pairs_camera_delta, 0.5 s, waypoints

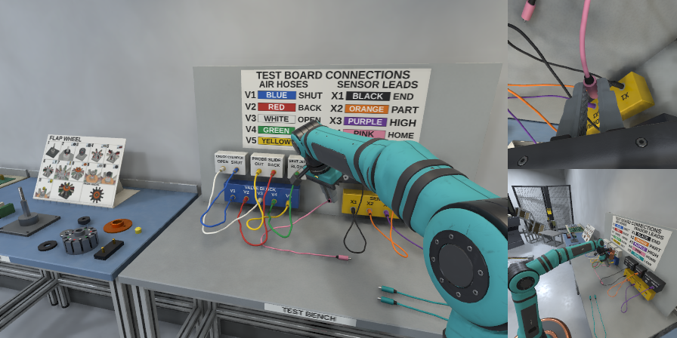R 240 87 938, 40 75 53, -55 -27 79, 13. Base. Camera 563, -1 -95 -33

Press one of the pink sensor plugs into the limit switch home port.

position x=+48 y=-42 z=+55 rotation rx=-0.4 ry=-30.8 rz=-10.8 grip=-12 | base forward=+0 left=+0 turn_left=+0.0
